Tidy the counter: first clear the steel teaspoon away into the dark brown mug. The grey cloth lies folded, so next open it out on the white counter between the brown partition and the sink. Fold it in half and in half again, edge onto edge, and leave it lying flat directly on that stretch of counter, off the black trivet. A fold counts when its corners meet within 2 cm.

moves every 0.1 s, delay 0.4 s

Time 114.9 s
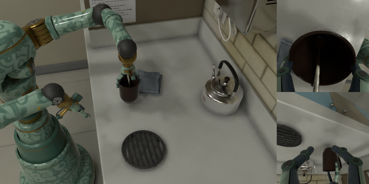C547 R454682400539587532437500577028t500480597i500519597e381644356 L488688437500600499405500470077t500543597i500456597e462643496

L499505501
L499503500
L499502500
L499501501
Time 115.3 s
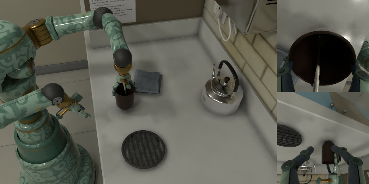C547 R454682400539587532437500577028t500480597i500519597e381644356 L486693435500600499405499470077t500543597i500456597e463645494

L499501501t500472502i500549496
hold
hold
L499499501
hold
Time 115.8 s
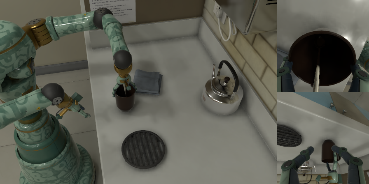C547 R454682400539587532437500577028t500480597i500519597e381644356 L486695435500600499405500470077t500544597i500456597e463646494

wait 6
L499500500t500481503i500535502
L499499500501500500500t500495501i500510503
L499489501t500501500i500499501
L498475501t500502501i500497501
L498467500t500503500i500496500
L498466500t500517490i500484491
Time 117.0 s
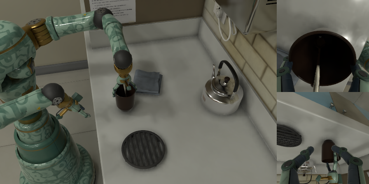C547 R454682400539587532437500577028t500480597i500519597e381644356 L486695435500600500405500470078t500544597i500456597e463646494

L496466500499500497500t500517489i500485490
L493463500499500494500t500513491
L489460501499500492500
L487458501498500490500
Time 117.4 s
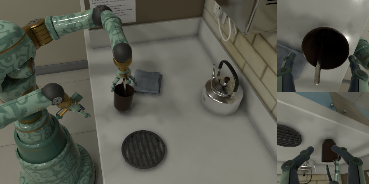C547 R454682400539587532437500577028t500480597i500519597e381644356 L486685435500600500405500470083t500549597i500450597e462643494

L487458501497500489500e492480504
L487460501497500490500e492480501
L491475501e495488500
L496491500500500498500
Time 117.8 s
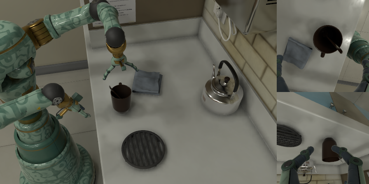C547 R454682400539587532437500577028t500480597i500519597e381644356 L483669435509600499405508470083t500564587i500437588e460636495

hold
hold
hold
hold
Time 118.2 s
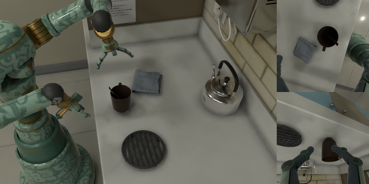C547 R454682400539587532437500577028t500480597i500519597e381644356 L480656435520598496406518469083t500564586i500437587e457629497

hold
hold
hold
hold
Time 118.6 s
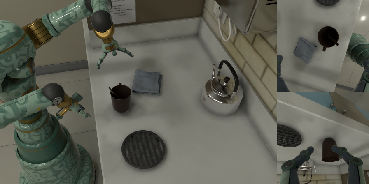C547 R454682400539587532437500577028t500480597i500519597e381644356 L480656435520598496407518469083t500564586i500437587e457629497

hold
hold
hold
hold
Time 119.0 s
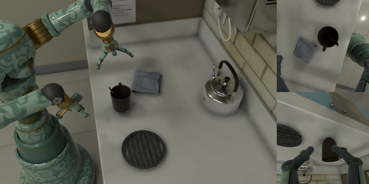C547 R454682400539587532437500577028t500480597i500519597e381644356 L480656435520598496406518469083t500564586i500437587e457629497

done
